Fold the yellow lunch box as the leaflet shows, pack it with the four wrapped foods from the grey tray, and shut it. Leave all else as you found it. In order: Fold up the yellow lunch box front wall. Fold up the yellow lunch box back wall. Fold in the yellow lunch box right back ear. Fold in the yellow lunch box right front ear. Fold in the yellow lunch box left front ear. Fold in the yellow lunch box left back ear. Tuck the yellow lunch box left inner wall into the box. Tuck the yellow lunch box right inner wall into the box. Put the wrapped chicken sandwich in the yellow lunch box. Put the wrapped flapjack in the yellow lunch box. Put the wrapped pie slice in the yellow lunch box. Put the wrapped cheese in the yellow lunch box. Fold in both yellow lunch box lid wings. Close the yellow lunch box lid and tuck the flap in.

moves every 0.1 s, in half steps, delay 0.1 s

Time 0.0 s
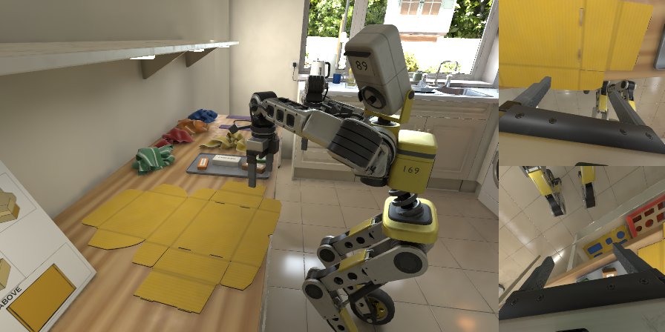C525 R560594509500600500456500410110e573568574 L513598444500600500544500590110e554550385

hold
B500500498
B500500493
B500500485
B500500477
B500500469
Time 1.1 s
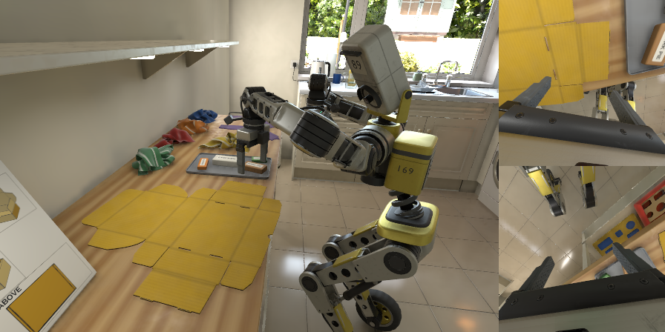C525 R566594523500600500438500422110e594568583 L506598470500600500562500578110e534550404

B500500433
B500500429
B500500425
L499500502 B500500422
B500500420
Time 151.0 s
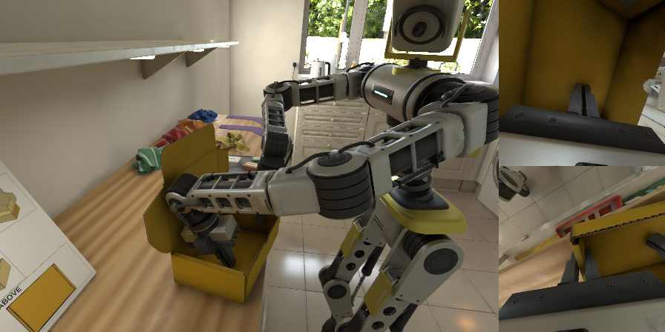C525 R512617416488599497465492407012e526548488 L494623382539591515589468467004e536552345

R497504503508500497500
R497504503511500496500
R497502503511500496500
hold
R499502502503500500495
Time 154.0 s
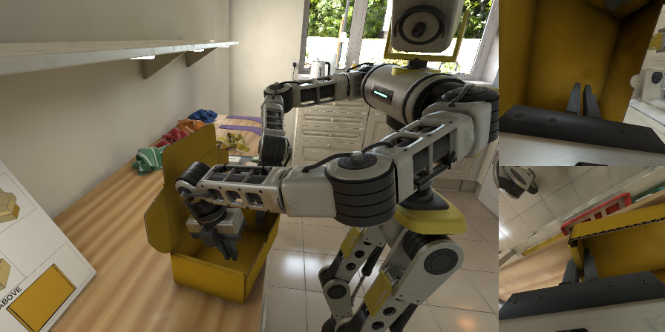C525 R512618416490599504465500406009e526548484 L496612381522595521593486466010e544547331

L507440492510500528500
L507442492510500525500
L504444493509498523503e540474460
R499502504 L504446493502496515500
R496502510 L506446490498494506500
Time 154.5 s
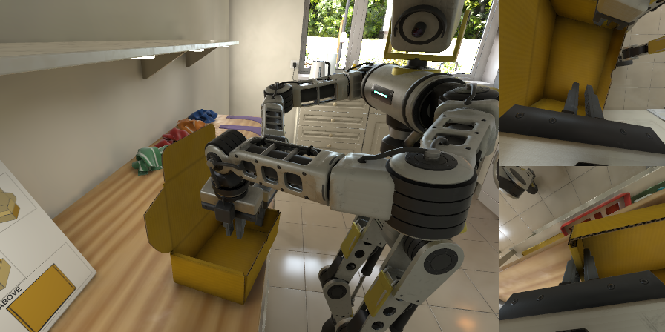C525 R512618416490599504465500406009e526548484 L497596378500596528594510467013e555540320

R493500520500496500500 L504446490496494502500
R489500528500494500500 L502446491494492500504
R485498532500492500500 L498448493492490501500
R484498537500492500500 L497452495492488501500
R480498541500490500500 L497452495492488501500
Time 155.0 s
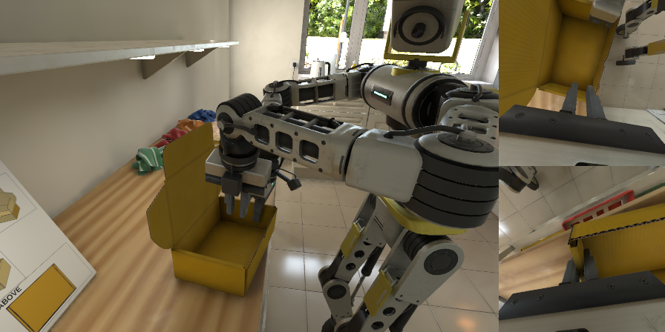C525 R509618423490599503470500405009e526547492 L497582376496597523596510474017e555534319

R478500547500490500500 L494452495490488502503
R477502551500488500500 L491454495490488502500
R477502557500488500500 L488456495490486502500e487472512
R477502557500488500500 L488458495490486502500
R476502556500488500500 L488458495490488502503
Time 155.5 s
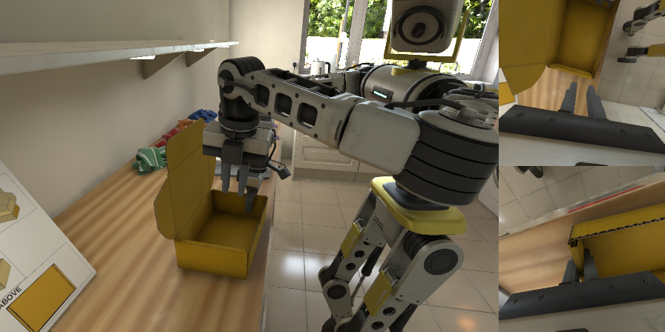C525 R503618437490599502480500402009e527545504 L495570375492599513598510485020e552528321

R473502556501488498500 L487460497490488502500
R473502556501488498500 L486462498490488502500
R475502553500488500500 L483466498492490503500
R478500550500490500500 L481468497493490502504
R479500545500490500500 L480470496494492500500
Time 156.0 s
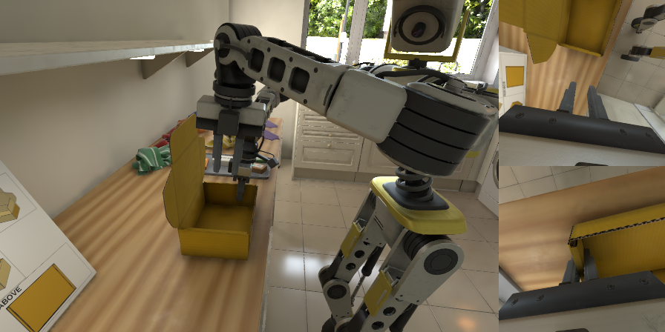C525 R496618451489599501492500400009e530543515 L491559374489599504599511495027e549523326

R477500541500492500500 L477472496494494500500
R481500534500492500500 L476476495496496502500
R486498525500494500500 L474478496499496502503
R491498516500496500500 L476482495
R494500510 L478488494
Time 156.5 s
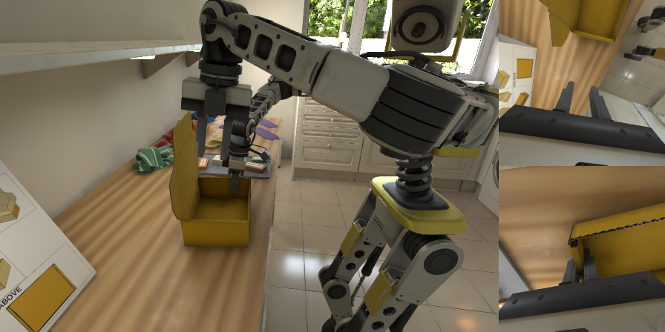C525 R492618461490599500500500400009e532543521 L484552373489599500599511500030e545520330

L486494498
hold
hold
hold
hold
R500500500500500500521
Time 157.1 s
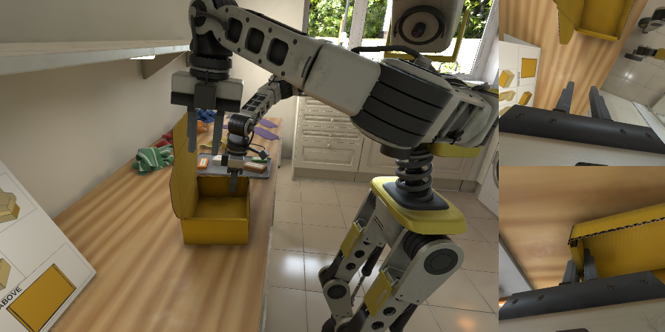C525 R491618461489599500500500400009e532543521 L483551372489599500599511499030e544519332

hold
hold
hold
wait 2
R500494500
R502468501
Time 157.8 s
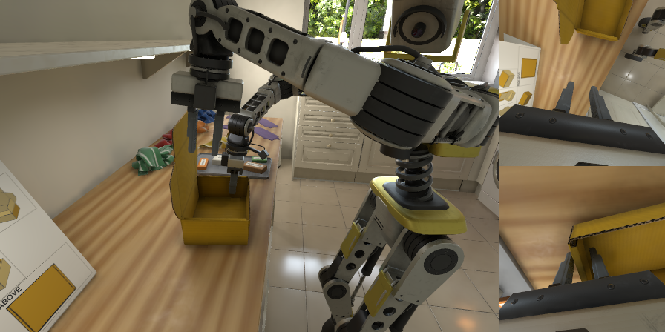C525 R491618461489599500500500400030e532543521 L483551372489599500599511499030e544519332

R502442501
R502436504502502501500
R503446508
R500454516500504500500
R496458520500506500505
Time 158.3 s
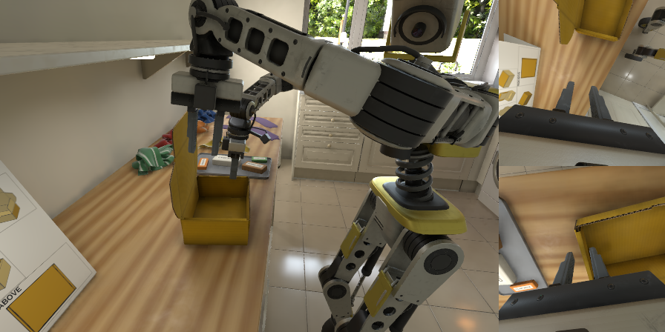C525 R491602464489599500498500400032e534535525 L483551372489599500599511499030e544519332

R495464527502506501500
R494472534500504503500
R492478543500506503500
R491480550500506503509
R490484555502506501500
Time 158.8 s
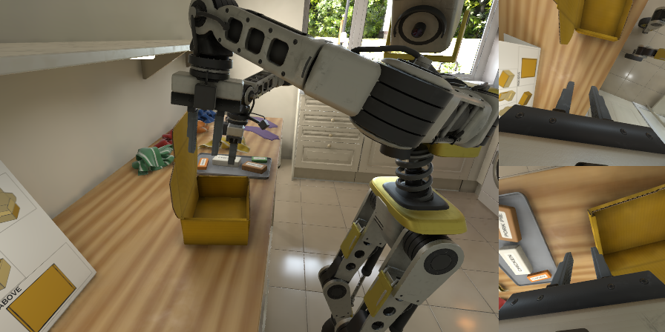C525 R490595474486599501493500400044e538532532 L483551372489599500599511499030e544519332

R487488560500506500508
R486494570500508503500
R488500577500508503509
R490502581500506503500
R489504580500506503508
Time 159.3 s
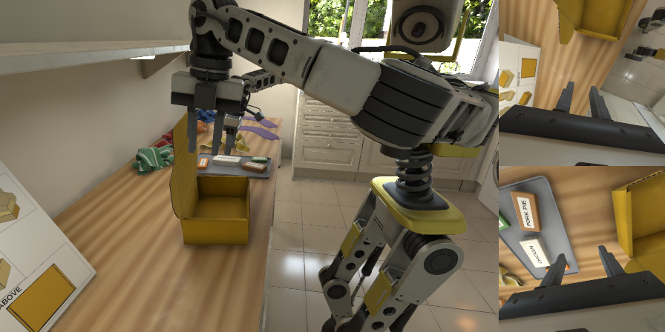C525 R487594493485599502487500401061e546532542 L483551372489599500599511499030e544519331

R487508582502506501500
R487510582502506501506
R489514580502506501500
R490516579500504503503
R490518576499504502500
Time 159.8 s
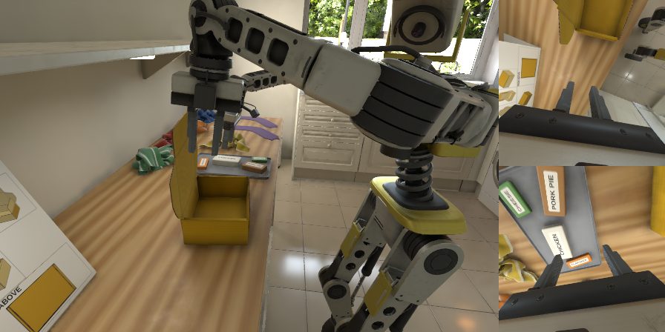C525 R483597515483599503482500402078e554534549 L483551372489599500599511499030e544519331

R489522567500504500500
R494528556
R499530544502502501500
R502520525
R501506508
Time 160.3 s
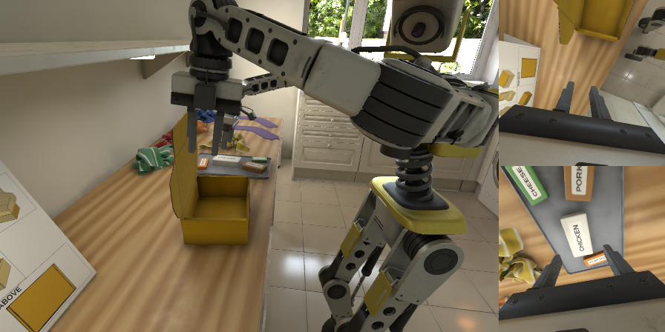C525 R482603529483598504480500402078e558536551 L483551372489599500599511499030e544519331

hold
hold
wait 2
R500526500500500500503
R502552501
R502562501500500500495 L500500500
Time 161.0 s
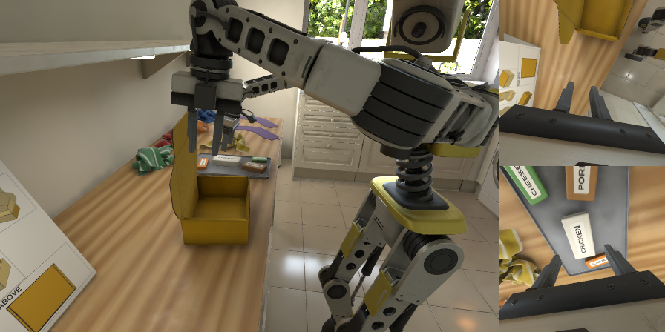C525 R482609529483598504480501402081e557538551 L483551372489599500599511499030e544519332

R500560500e492514493
R500560497500500500495 Le503492500
R498554499
R500534500
R500512500
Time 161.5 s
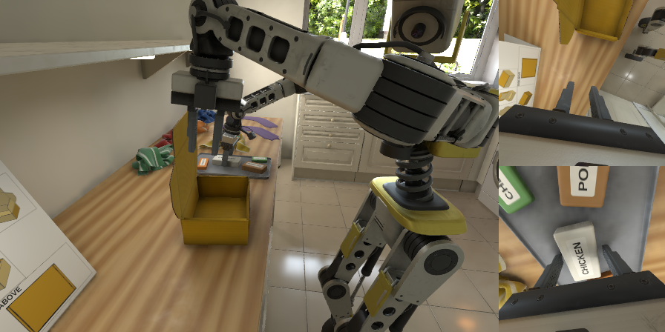C525 R482623529483598504480500402074e555542549 L483551372489599500599511499030e544518331

hold
R500500500500500500495
hold
R499500502500500500495
hold
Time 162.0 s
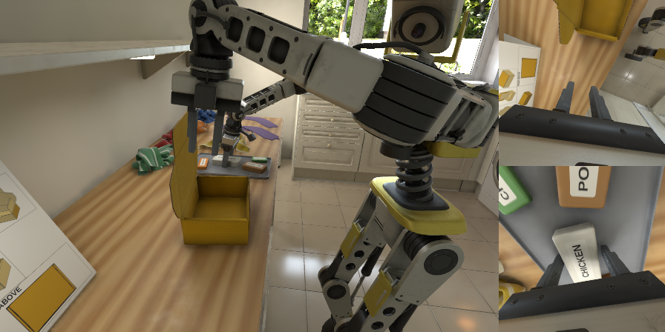C525 R482623529483598504480500402064e555543549 L483551372489599500599511499030e544518331

R500500500500500500495
hold
R500500500500500500495
hold
R500500500500500500495
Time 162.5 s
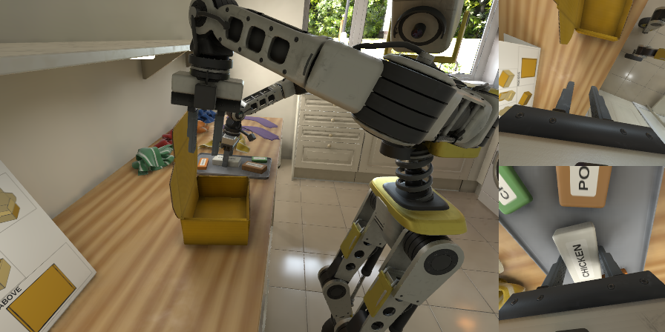C525 R482623529483598504480500402056e555543549 L483551372489599500599511499030e544518331

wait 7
R500476497
R501454493
R500444484500498500500
R503448476500498500500
R501454469500498500500
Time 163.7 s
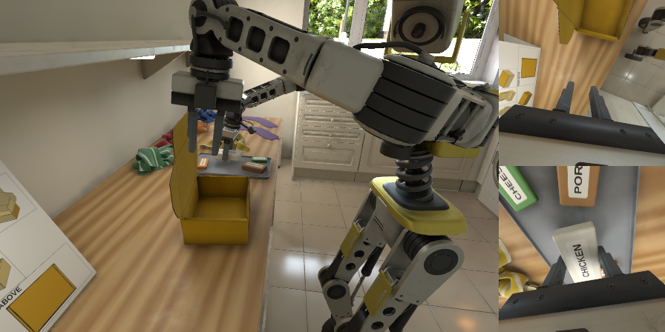C525 R482613525483598504480500402056e556539550 L483551372489599500599511499030e544518331

R500458460500498500500
R499464449500498500500
R502470443500498500500
R503474439500496500500
R502476433500496500500
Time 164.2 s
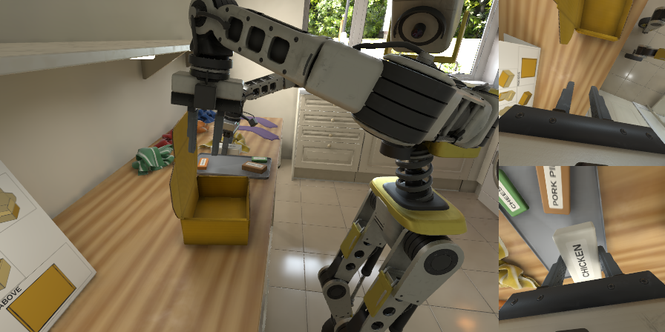C525 R483603512482598504483501402056e552536547 L483551372489599500599511499030e544518331

R502480428498496499500
R502482425498496499500
R501484419500496500500e465488467
R501488416500496500500
R498490411500496500500
